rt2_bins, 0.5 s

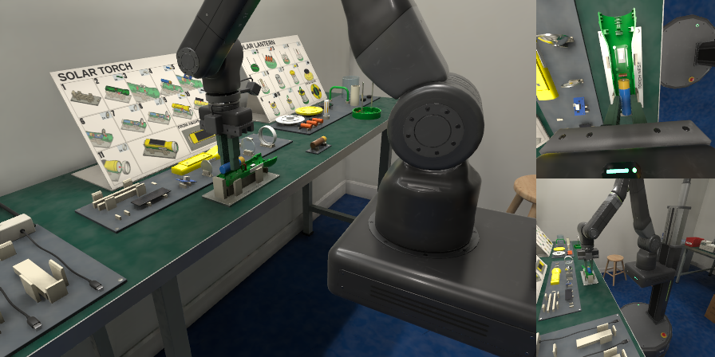R 462 -13 73, 0 0 -100, -100 7 0, 17. Base. Camera -31 561 370, 52 -75 -41, -83 -55 -5

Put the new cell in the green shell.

0 129 127 124 128 128 128 254 128 128 128
